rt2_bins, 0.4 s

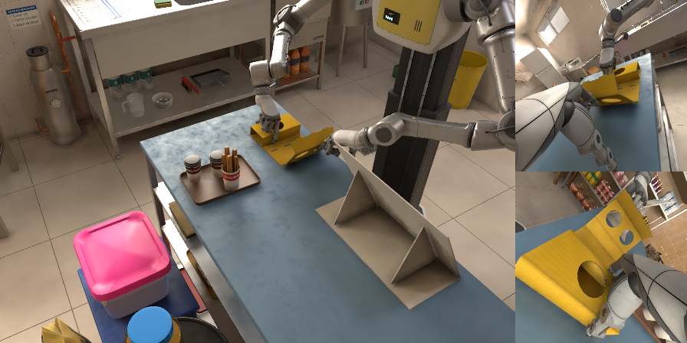R 510 -246 24, 26 -6 -96, 17 99 -1, 60, tips 10 -3 134, 17 98 136, 7 48 68, -11 46 60. L 465 60 82, 2 -25 -97, -44 87 -24, 72, tips 9 10 133, 16 -111 135, 7 -47 80, -11 -44 71. Base. Camera 1440 805 1055, -49 -58 -66, -76 65 0

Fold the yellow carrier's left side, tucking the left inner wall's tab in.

0 128 128 128 128 128 128 145 128 128 128 128 128 128 128 128 128 128 128 128 129 65 142 79 113 103 76 128 128 128 128 126 127 128 128 128 128 128 128 128 128 128
